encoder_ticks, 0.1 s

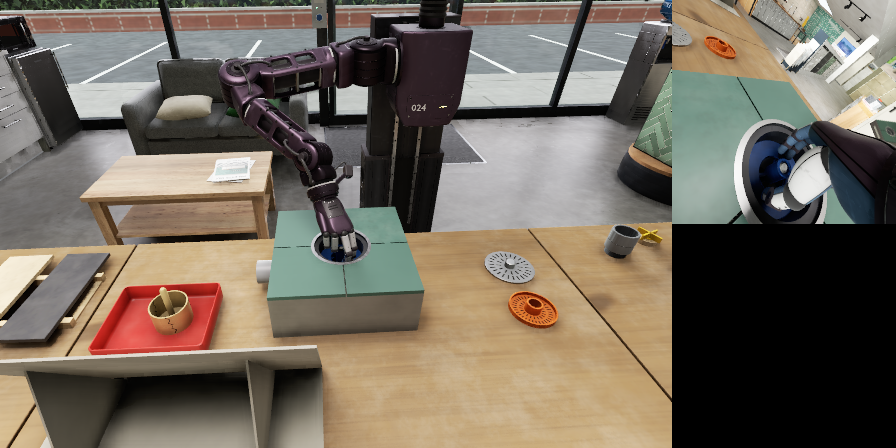R joints 80 78 -106 121 51 -37 39, 432 -259 82, 0 0 -100, 93 37 0, 45, tips 13 11 105, 20 68 105, 5 70 106, -8 34 55, -18 33 50. Torso joints 730. Base. Camera 1027 -313 567, -82 6 -57, 8 100 -1
2963,2937,841,3421,2626,1626,2487,45,13,11,105,20,68,105,5,70,106,-8,34,55,-18,33,50,730,0,0,2048

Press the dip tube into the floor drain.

2964,2937,842,3421,2630,1625,2484,35,13,16,105,20,63,105,5,64,105,-8,34,55,-18,33,49,730,0,0,2048
